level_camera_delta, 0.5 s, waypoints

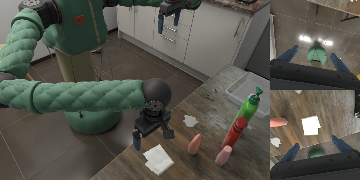R 56 571 362, 0 100 0, -79 0 -62, 110. L 166 427 903, 0 100 0, -72 0 -69, 110. Camera 1461, 0 69 72, 100 0 0

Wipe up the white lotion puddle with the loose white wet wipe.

R511520492500501500500 L500500500
